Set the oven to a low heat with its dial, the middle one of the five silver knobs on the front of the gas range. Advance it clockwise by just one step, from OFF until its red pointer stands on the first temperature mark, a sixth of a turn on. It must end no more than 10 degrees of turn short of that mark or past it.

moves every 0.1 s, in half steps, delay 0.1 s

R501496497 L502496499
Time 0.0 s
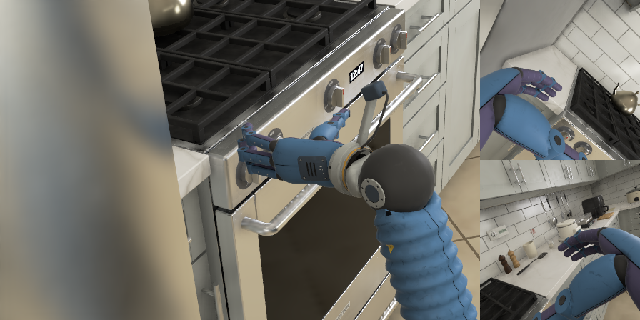C531 R623587621419537545539477589116t515473639i523611642m506611642r489611637e765540615 L510626495497514599599489505116t515527639i523389642m506389642r489389637e575725400

L509504513500496500500t500497501i500504500m500504500r500504500
L518516536501490502500t500494502i500507500m500507500r500507500
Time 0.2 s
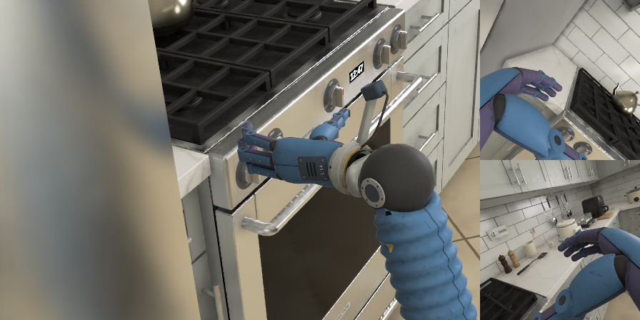C531 R622587621419537545539477589116t515473639i523611642m506611642r489611637e765540615 L511627496496514599599489506116t515526639i523390642m506390642r489389637e575725401

L530530565499484503500t500491502i500510500m500510500r500510500
L538538586499478503500t500490501i500511500m500511500r500511500
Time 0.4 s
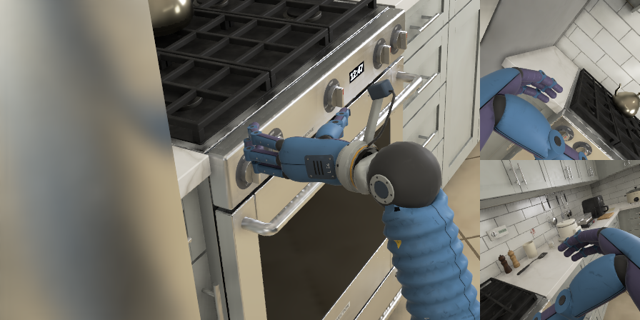C531 R622587620419537545539477589116t515473639i523611642m506611642r489611637e765540615 L513630503491515598599490511110t515521641i523396642m506396642r490395637e578728406

L544540597499476503500t500491503i500511500m500511500r500511500
L545542600499474503500t500491501i500511500m500511500r500511500
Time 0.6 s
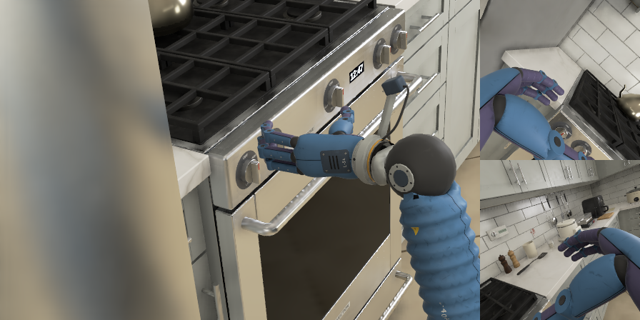C531 R622587621419537545539477589116t515473639i523611642m506611642r489611637e765540615 L517635513482515597598491520096t515515642i523404642m506403642r490403637e583733416

R504496498 L547542599499474503500t500489500i500510500m500511500r500510500e560536598
L546544598499476503500t500488500i500511500m500511500r500511500e543522568
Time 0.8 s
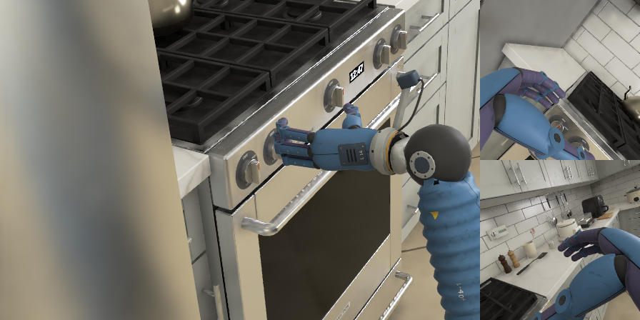C531 R623587621419537545539477589116t515473639i523611642m506611642r489611637e765540615 L521640523472515595595492529082t515508643i523410642m506410642r490410637e589737426

L544544597499476503500t500496499i500511500m500511500r500511500e524510544
L541544596499474503500t500496500i500511500m500511500r500511500e509500536
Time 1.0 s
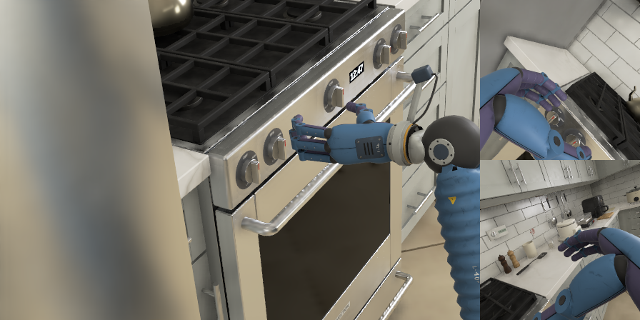C531 R623587621419537545539477589116t515473639i523611642m506611642r489611637e766540615 L525645534464515592593493537071t515504645i523417642m506417642r490417637e592738431

R498496496 L542544598499474503500t500496498i500511500m500511500r500511500e495492538
L543544599499476503500t500493499i500505500m500505500r500505500e472480534
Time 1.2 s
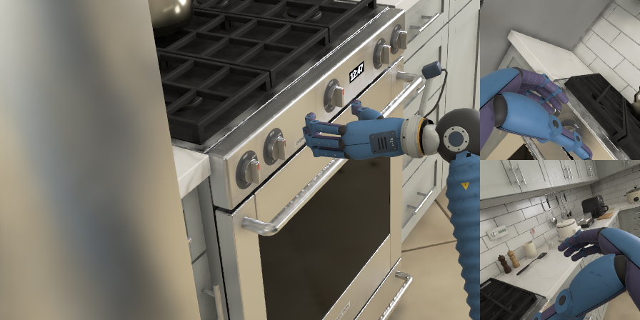C531 R623587621419537545539477589116t515473639i523611642m506611642r489611637e765540615 L529649544455515588588494546063t515502643i523424642m506425642r490424637e592737435

L543546599499476503500t500494501i500505500m500505500r500505500e453466535
L542542598499476503500t500493501e441454543
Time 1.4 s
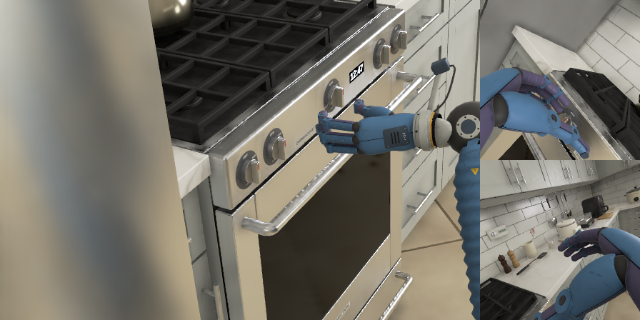C531 R623587621419537545539477589116t515473639i523611642m506611642r489611637e765540615 L533655555447515584584495554057t515499643i523427642m506427642r490426637e587734439

R502496495 L542544598496476502500t500490501e467464568
L543544599496476502500t500496501i500502500m500501500e508484592
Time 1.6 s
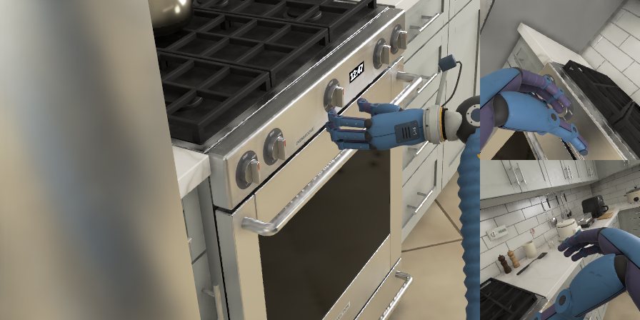C531 R623587621419537545539477589116t515473639i523611642m506611642r489611637e765540615 L537660565439515578579497562049t515494644i523429642m506429642r490428637e583730445

L544544601499476503500t500486502i499508498m500504499e539496606
L544542601499476503500t500499500i500499500m501500500e549494607
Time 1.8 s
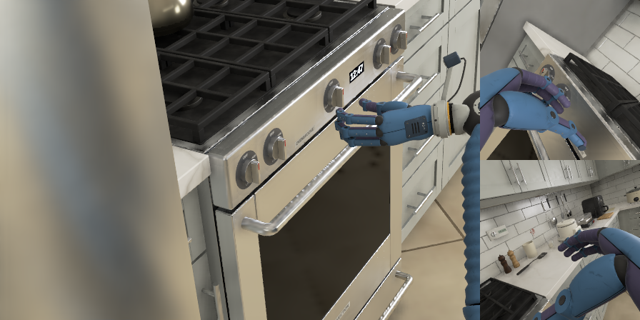C531 R623587621419537545539477589116t515473639i523611642m506611642r489611637e765540615 L541665576432515572573498569044t515490645i523432642m506430642r490429637e586730456

L543542599499476503500t500498500i500501500m500501500e552490608
L543542599498476501500i501496501m500498501e528470602
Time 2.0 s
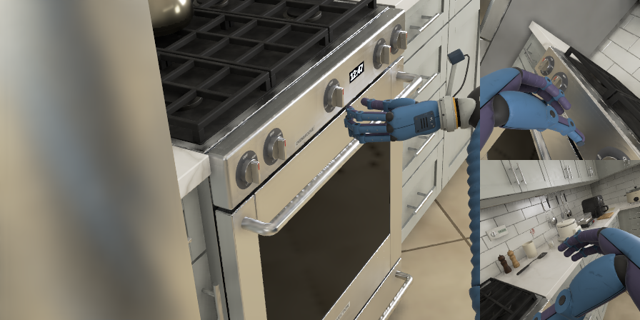C531 R623587621419537545539477589116t515473639i523611642m506611642r489611637e765540615 L545669586426514566566499575042t515487645i523431642m506431642r490429637e591729467

L537540589498478501500e493450589
L529528573499482503500i500498500m500499500e469438573
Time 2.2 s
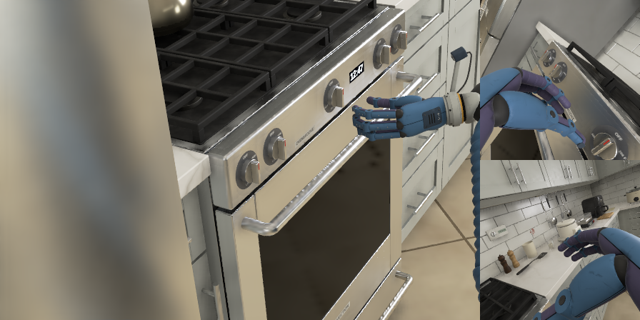C531 R623587621419537545539477589116t515473639i523611642m506611642r489611637e765539615 L549674596420514559560500580042t515488645i523431642m506430642r490429637e591723477

L518520545500488500500e475454548
L509506518
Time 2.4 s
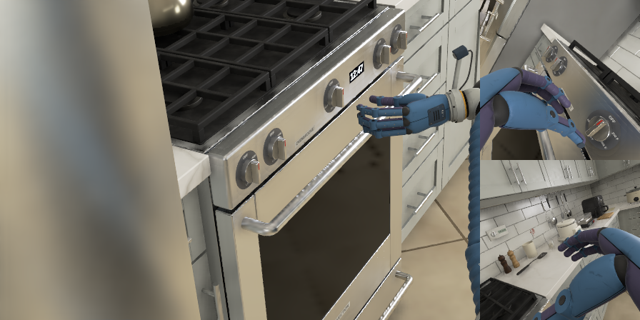C531 R623588621419537545539477589116t515473639i523611642m506611642r489611637e765539615 L551677601417513555555500583043t515487645i523430642m506430642r490429637e588718482

hold
L500496496
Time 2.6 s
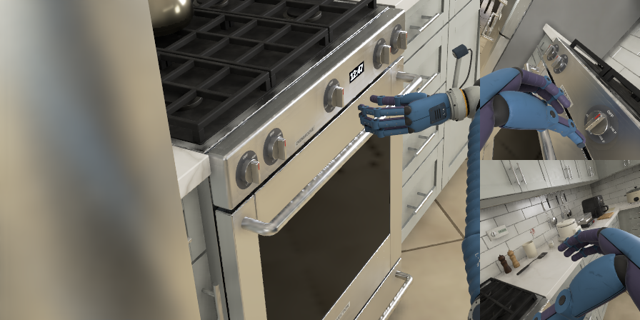C531 R623587621419537545539477589116t515473639i523611642m506611642r489611637e765539615 L551677602417513554555500584043t515487645i523429642m506430642r490429637e588718483

hold
L499496498
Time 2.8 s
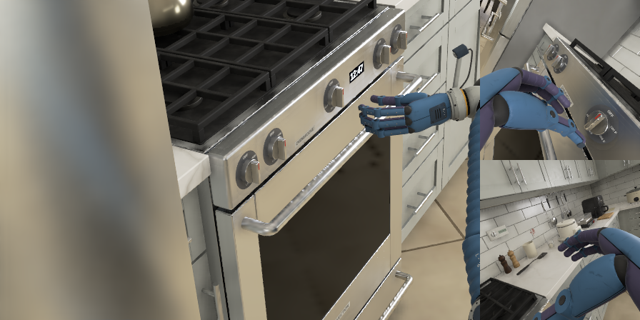C531 R623587621419537545539477589116t515473639i523611642m506611642r489611637e765539615 L551677602417514555555500583043t515487645i523429642m506430642r490429637e588718483

hold
L501494497
L500492496
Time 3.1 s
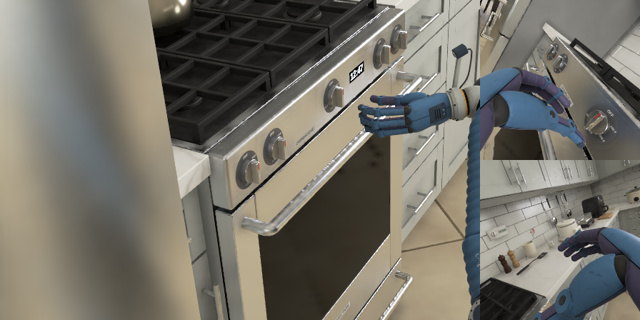C531 R623587621419537545539477589116t515473639i523611642m506611642r489611637e765539615 L551677602417514555555500583043t515487645i523429642m506430642r490429637e588718483

hold
hold
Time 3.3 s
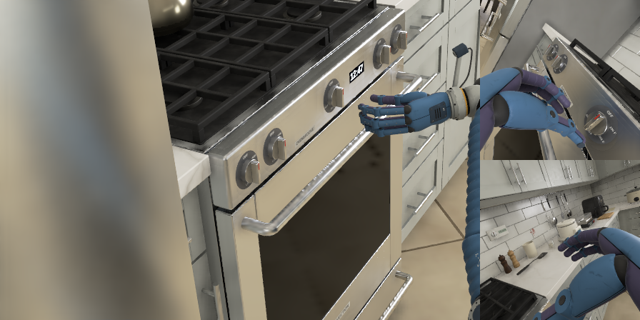C531 R623587621419537545539477589116t515473639i523611642m506611642r489611637e765539615 L551676602417514555555500583043t515487645i523429642m506430642r490429637e588718483

L497498499t500501499
L482498509t500498500i500503500m500504500r500504500e479480506
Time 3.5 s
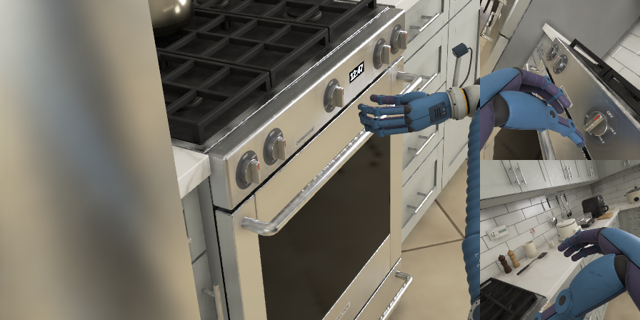C531 R623587621419537545539477589116t515473639i523611642m506611642r489611637e765539615 L551677602417514555555500583043t515488644i523429642m506430642r490429637e588718483

L465498520t500496500i500504500m500505500r500505500e461462511
L456496524t500495500i500504500m500505500r500505500e464462513
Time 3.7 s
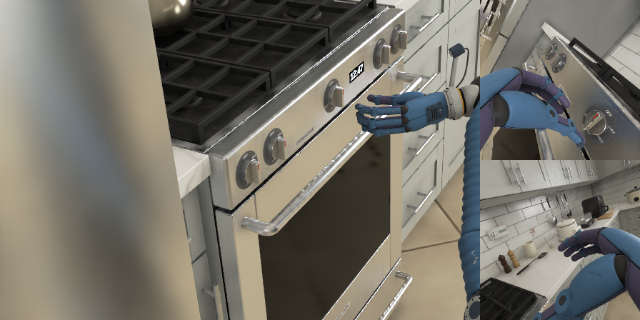C531 R623587621419537545539477589116t515473639i523611642m506611642r489611637e765539615 L547677604417514555555500583039t515486644i523432642m506433642r490432637e583714484

L459498525t500495500i500504500m500505500r500505500e471468514
L468496520t500495500i500504500m500505500r500505500e480474514
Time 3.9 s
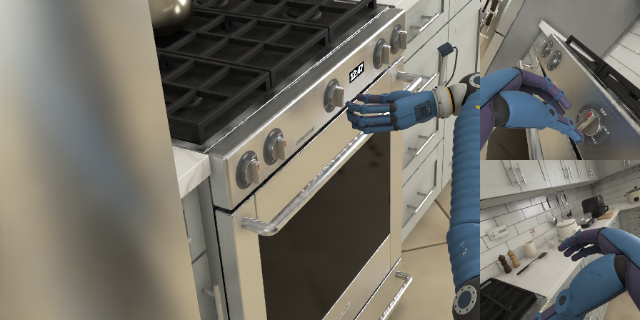C531 R623587621419537545539477589116t515473639i523611642m506611642r489611637e765540615 L543677607417514555555500584033t515483644i523434642m506436642r490434637e580710485

L476494514t500495500i500504500m500505500r500505500e489482510
L484494508t500495500i500504500m500505500r500505500e492486506
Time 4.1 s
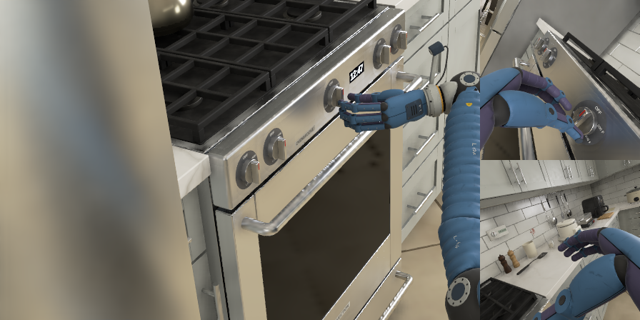C531 R623587621419537545539477589116t515473639i523611642m506611642r489611637e765540615 L540677609417514555555500583027t515480644i523437642m506439642r490438637e579708486

L491498504t500495500i500504500m500505500r500505500e488486504
Lt500495500i500504500m500505500r500505500
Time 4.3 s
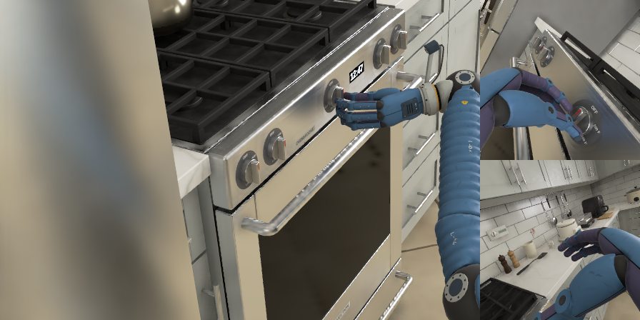C531 R623587621419537545539477589116t515473639i523611642m506611642r489611637e765540615 L539677609417514555555500583021t515477644i523439642m506442642r490441637e577707486

Lt500495500i500504500m500505500r500505500
Lt499495500i500504500m500505500r500505500
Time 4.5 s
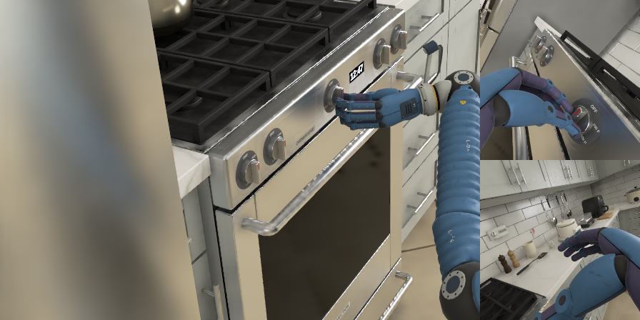C531 R623587621419537545539477589116t515473639i523611642m506611642r489611637e765540615 L539677610417514555555500583015t515474644i523442642m506445642r490444637e577706486

Lt499496499i500504500m500505500r500505500
Lt500496499i500504500m500500499r500505500
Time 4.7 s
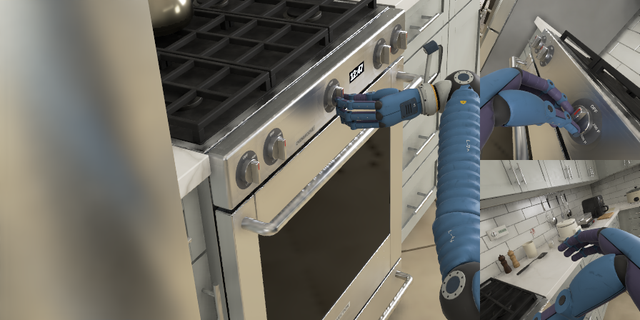C531 R623587621419537545539477589116t515473639i523611642m506611642r489611637e765540615 L539677610417514555555500583011t515472644i523444642m506447643r490447638e577706486

Lt500501500i500504500m500500499r500505500
L499496498i500505500r500505500
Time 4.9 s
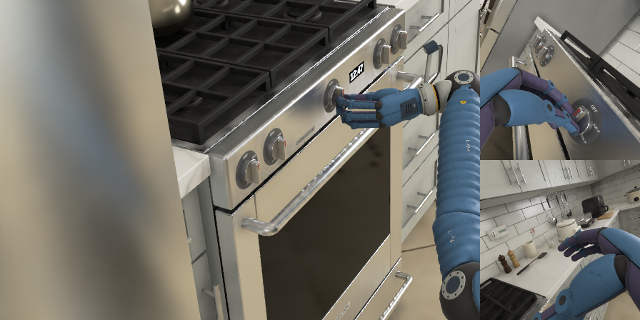C531 R623587621419537545539477589116t515473639i523611642m506611642r489611637e765540615 L539677610418514555555500583010t515471644i523446642m506446642r490450638e577706486

Lt500497500i500501499m500502499r500501500
Lt501489500i499503498m500503499
L501496497494500505500t501482499i499505497m500505498e503500501
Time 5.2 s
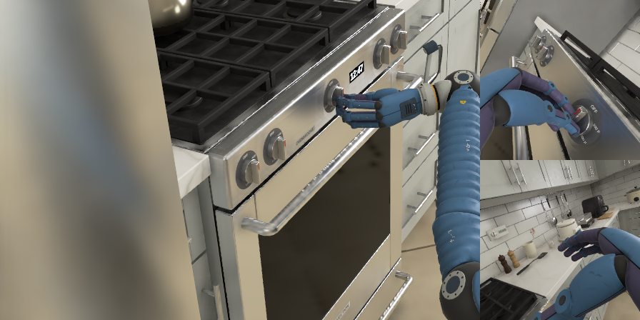C531 R623587621419537545539477589116t515473639i523611642m506611642r489611637e765540615 L539677610417514555555500583010t515472644i523447642m506447642r490453638e577706486

L501496497482500513500t501482499i499506498e506506499
L498496496473500518500t501484499e509512496
